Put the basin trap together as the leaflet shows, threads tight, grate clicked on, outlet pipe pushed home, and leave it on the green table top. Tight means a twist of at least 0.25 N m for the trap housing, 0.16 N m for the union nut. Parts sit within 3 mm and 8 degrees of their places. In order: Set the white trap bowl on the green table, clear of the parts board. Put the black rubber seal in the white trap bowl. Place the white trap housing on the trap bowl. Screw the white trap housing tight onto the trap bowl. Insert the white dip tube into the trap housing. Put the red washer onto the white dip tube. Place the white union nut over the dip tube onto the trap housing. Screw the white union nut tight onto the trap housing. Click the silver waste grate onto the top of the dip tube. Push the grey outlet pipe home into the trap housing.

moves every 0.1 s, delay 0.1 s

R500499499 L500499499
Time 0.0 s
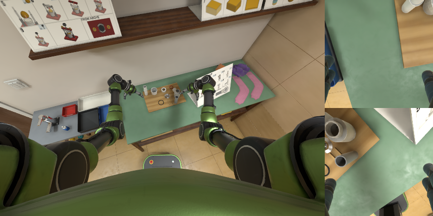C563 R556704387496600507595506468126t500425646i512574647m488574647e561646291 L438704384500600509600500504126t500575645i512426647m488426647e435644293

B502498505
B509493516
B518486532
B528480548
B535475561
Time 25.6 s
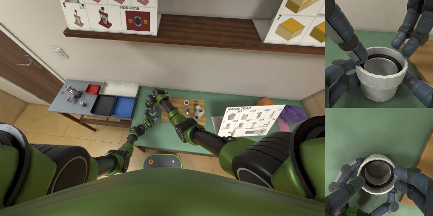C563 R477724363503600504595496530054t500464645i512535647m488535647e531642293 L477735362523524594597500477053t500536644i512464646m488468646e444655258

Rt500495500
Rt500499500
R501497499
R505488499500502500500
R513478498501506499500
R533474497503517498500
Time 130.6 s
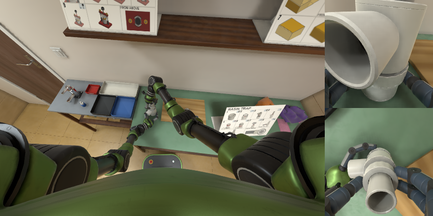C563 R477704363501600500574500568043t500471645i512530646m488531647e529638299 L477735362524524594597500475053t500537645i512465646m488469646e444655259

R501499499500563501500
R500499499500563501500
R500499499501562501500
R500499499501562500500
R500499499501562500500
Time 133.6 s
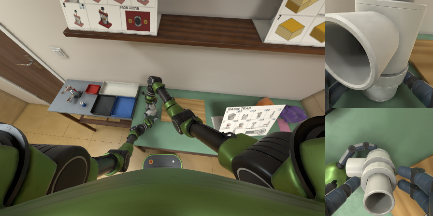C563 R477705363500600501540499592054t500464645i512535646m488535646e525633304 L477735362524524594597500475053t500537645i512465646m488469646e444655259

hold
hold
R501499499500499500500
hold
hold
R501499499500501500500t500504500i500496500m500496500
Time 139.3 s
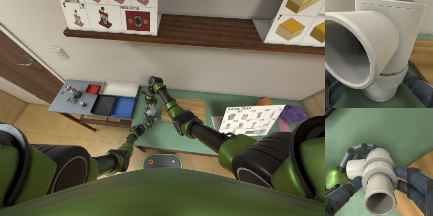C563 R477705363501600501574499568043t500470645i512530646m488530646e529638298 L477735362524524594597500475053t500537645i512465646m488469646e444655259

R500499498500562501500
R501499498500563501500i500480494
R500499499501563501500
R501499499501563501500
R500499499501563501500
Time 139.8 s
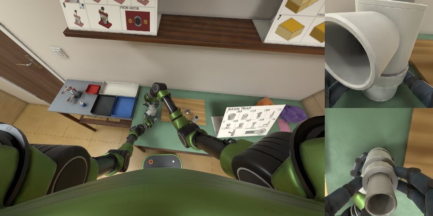C563 R477705363501600500599499490042t500470645i512530646m488530646e535647285 L477735362524524594597500475053t500537645i512465646m488469646e444655259

R500499499501562500500
R500499500501559500500
R500499500502543500500
R500499500502526501500
hold
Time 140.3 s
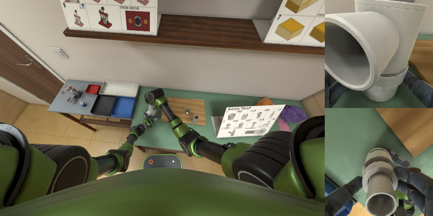C563 R477705364500600500570500429042t500470645i512530646m488530646e536650278 L477735362524524594597500475053t500537645i512465646m488469646e444655259

hold
hold
hold
R500499499500498500500t500518495i500485496m500485496
R500499499500495500500t500506499i500495499m500495499
R500499499500488500500t500499500i500501500m500501500
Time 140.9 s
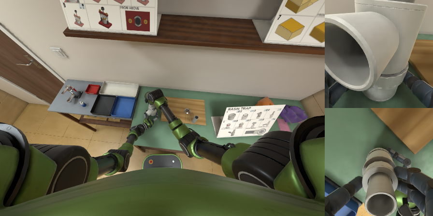C563 R477705364500600500568500427043t500470645i512530646m488530646e536650278 L477735362524524594597500475053t500537645i512464646m488468646e444655259

R501499499500480500500t500498500i500502500m500502500
R501499499500464500500t500497500i500503500m500503500
R501499498500448500500t500497500i500504500m500504500
R500499498500436500500t500497500i500503500
R500499499500431501500m500502500
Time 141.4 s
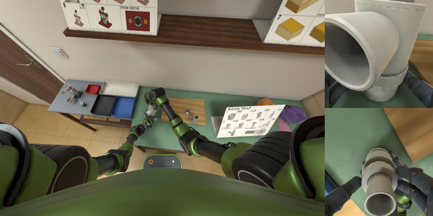C563 R477705363501600500592499460051t500466645i512534647m488534646e536648282 L477735362524524594597500475053t500537645i512464646m488468646e444655259

R499498500500429501500
R500498500500429501500
R499498499500428501500
R500498499499428501500
R500498499499428501500t500499500i500501500
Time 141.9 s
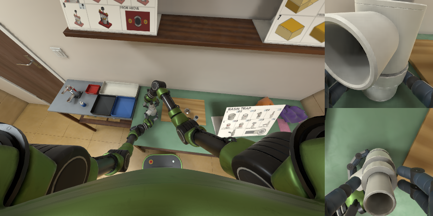C563 R477705363501600502586498551054t500464645i512535646m488535646e530640296 L477735362524524594597500475053t500537645i512464646m488469646e444655259

R500498498499432500500
R500498497498450500500t500499501
R500498497
hold
hold
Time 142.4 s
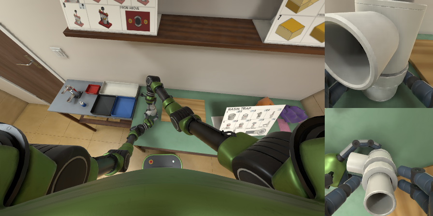C563 R477705363500600500531500595055t500463646i512536646m488535646e523631305 L477735362524524594597500475053t500537645i512464646m488469646e444655259

hold
hold
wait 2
R501499499501501500500t500505500i500495500m500495500
R501499499501502500500
R501499499501504500500t500505500i500495500m500495500
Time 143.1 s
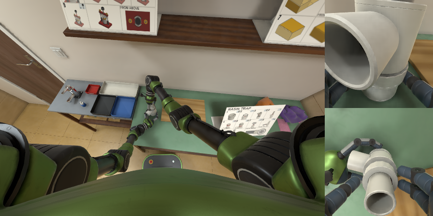C563 R477705363500600500530500595051t500465646i512534647m488533647e523631305 L477735362524524594597500475053t500537645i512464646m488468646e444655259

R501499499500509500500t500506500i500495500m500495500
R501500499500524500500t500501500i500495500m500501500
R500500499500541500500t500505498i500497499m500496499
R500500499500554500500t500515496i500490498m500489498
R500499498500560501500t500524492i500483496m500482496
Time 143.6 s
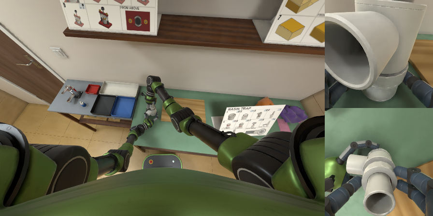C563 R477705363501600501555499584045t500468645i512530647m488531646e527636301 L477735362524524594597500475053t500537645i512464646m488468646e444655259

R501499498500562501500t500525492i500481495m500480495
R501499499500563501500t500525491i500480494m500479494
R501499499500563501500t500524492
R500499499501563501500
R500499499501562501500
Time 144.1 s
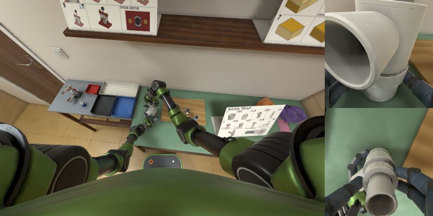C563 R477705363501600500599499515042t500470645i512530646m488530646e534645288 L477735362524524594597500475053t500537645i512464646m488468646e444655259

R500499499501562501500
R500499499501562501500
R500499500501560500500
R500499500502544500500
hold
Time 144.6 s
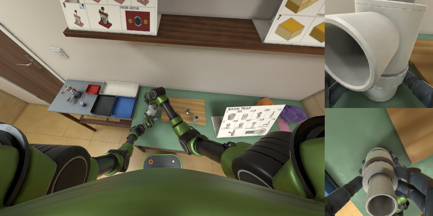C563 R477705364501600499578499437042t500470645i512530646m488530646e536649279 L477735362524524594597500475053t500537645i512464646m488468646e444655259

hold
hold
hold
R500499499
Rt500518495i500485497m500484497
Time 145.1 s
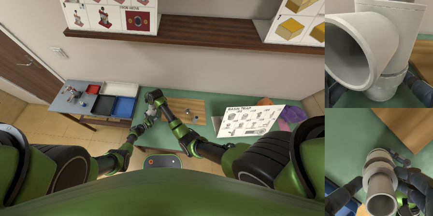C563 R477705364501600500568499427043t500470645i512530646m488530646e536650278 L477735362524524594597500475053t500537645i512464646m488468646e444655259

R500499499500499501500t500506499i500495499m500495499
R500499499500496501500t500499500i500501500m500501500
R500499499500489501500t500498500i500502500m500502500
R501499499500480500500t500497500i500503500m500503500
R501500498500464500500t500497500i500503500m500503500
R501500498499449500500t500497500i500503500m500503500
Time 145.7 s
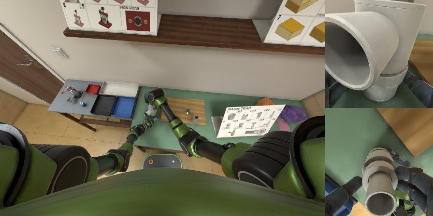C563 R477705364501600500580499440050t500466645i512533646m488534646e536649279 L477735362524524594597500475053t500537645i512464646m488468646e444655259

R500500498499437500500i500502500m500501500
R500499499499431501500m500501500
R499498500500429502500t500499500
R500498500500429502500
R500498499499429502500t500499500
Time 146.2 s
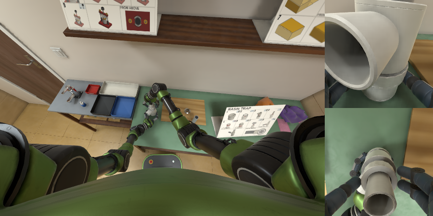C563 R477706363501600500597499525054t500464645i512535646m488535646e533644290 L477735362524524594597500475053t500537645i512464646m488468646e444655259

R500498499499429501500
R500498499499429501500
R500498498499432500500
R500498497498450500500
R500498497498471500500
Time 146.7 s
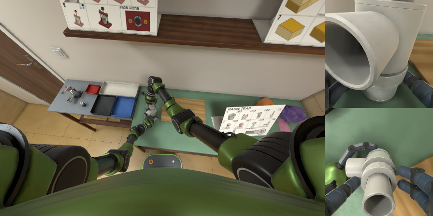C563 R477706363500600501540499592054t500464645i512535646m488535646e524632304 L477735362524524594597500475053t500537645i512464646m488468646e444655259

R500498498499488500500
hold
hold
hold
R501499499500501500500t500504500i500496500m500496500
R501499499500503500500i500495500m500495500
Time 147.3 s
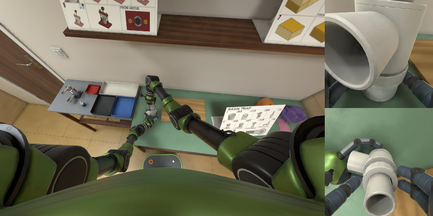C563 R477705363500600500530500595054t500464645i512535646m488535646e523630306 L477735362524524594597500475053t500537645i512464646m488468646e444655259

R501499499500505500500t500504500
R501500499500510500500t500504500i500495500m500495500
R501500499500524500500t500499500i500495500m500501500
R501500499501540500500t500504499i500497499m500496499
R501500499500553500500t500514497i500491498m500489498
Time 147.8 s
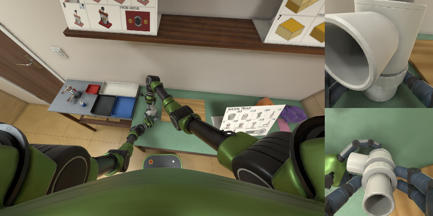C563 R477705363500600500544500590047t500467645i512530647m488532647e525633303 L477735362524524594597500475053t500537645i512464646m488468646e444655259

R501499498500560500500t500524493i500484496m500482496
R501499499500562501500t500524492i500482495m500481495
R501499499500563501500t500524492i500481495m500480495
R501499499501563501500
R501499499501563501500
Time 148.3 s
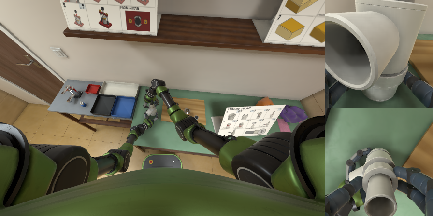C563 R477706363501600499595499532043t500470644i512529646m488531646e533644291 L477735362524524594597500475053t500537645i512465646m488468646e444655259

R501499499501563501500
R501499499501563501500
R500499499501563501500
R500499499501560501500
R500499500502544501500
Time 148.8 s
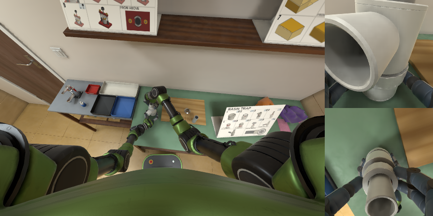C563 R478706364500600499587499450042t500470644i512529646m488531646e536649280 L477735362524524594597500475053t500537645i512465646m488468646e444655259

hold
hold
hold
R500499499
hold
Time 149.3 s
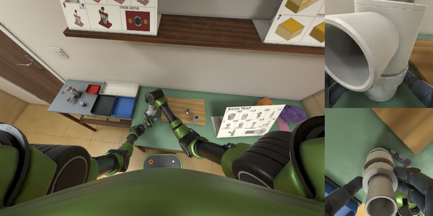C563 R477706364499600500568500427042t500470644i512529646m488531646e536650277 L477735362524524594597500475053t500537645i512464646m488468646e444655259

R500499499500500500500t500518495i500485496m500484496
R500499499500499500500t500506499i500495499m500495499
R500499499500496500500t500499500i500501500m500501500
R501499499500489500500t500498500i500502500m500502500
R501499499500480500500t500497500i500503500m500503500
R501499499500464500500t500497500i500503500m500503500
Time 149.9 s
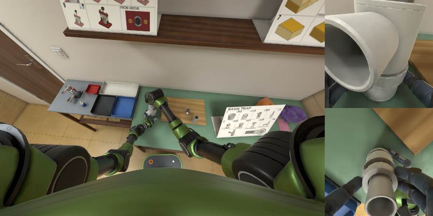C563 R477706364500600500572500431047t500468645i512531646m488533646e536650278 L477735362524524594597500475053t500537645i512464646m488468646e444655259

R500499499500448500500
R500499498500437500500
R500499499501431501500
R499499499501429501500
R499498499500429501500
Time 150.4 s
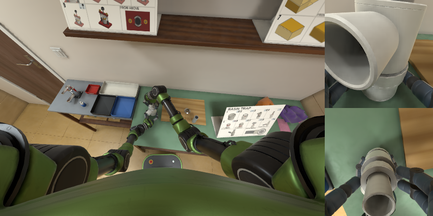C563 R478706363501600500600499496052t500465645i512534646m488535646e534646287 L477735362524524594597500475053t500537645i512464646m488468646e444655259

R499498499500429501500
R499498499499429501500i500502500
R500498499499429500500t500499500
R500498498499432500500
R500498498499450500500t500499501
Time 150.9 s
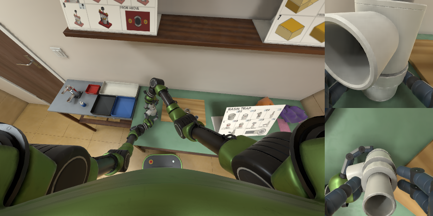C563 R477706363500600501561499579053t500465645i512535646m488535646e526635302 L477735362524524594597500475053t500537645i512464646m488468646e444655259

R500498497t500499501
R500498498499488500500
hold
hold
hold
